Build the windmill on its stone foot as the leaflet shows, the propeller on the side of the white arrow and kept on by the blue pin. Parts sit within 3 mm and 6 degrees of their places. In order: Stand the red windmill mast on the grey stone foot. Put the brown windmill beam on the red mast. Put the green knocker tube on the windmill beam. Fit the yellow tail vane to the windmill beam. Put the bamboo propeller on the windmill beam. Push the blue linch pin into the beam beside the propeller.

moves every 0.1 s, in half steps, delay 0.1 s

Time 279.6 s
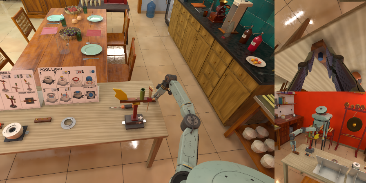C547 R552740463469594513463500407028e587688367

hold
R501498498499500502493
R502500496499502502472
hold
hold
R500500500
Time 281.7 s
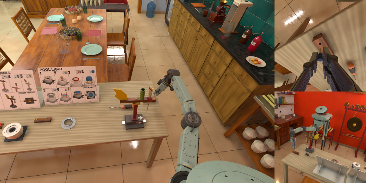C547 R552724462468594512465500406011e586679366

R484406441500476500500
R481404429500470500500
R479408421498468499500
R478410418498466499500
R479414421497466501500
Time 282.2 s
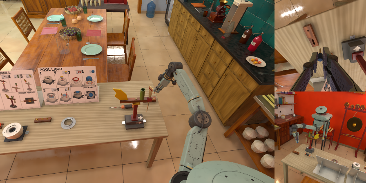C547 R547699445468594505488502401011e595666359

R480412419497464501500
R483414418497466501500
R482426423497470501500
R483440430497474501500e508482486
R481456438497478501500
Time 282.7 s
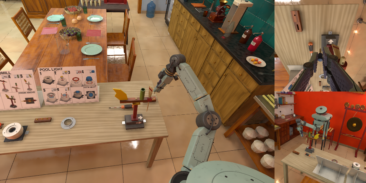C547 R542678424467594495518501402011e599657353

R482470449497482501500
R483480459497484501500
R487490468499488502500
R494496481499494502500
hold
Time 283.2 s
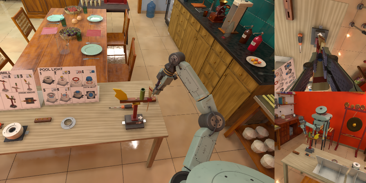C547 R538671412468594490531501405011e601656351

hold
hold
R501508498
R502514496
R503516499
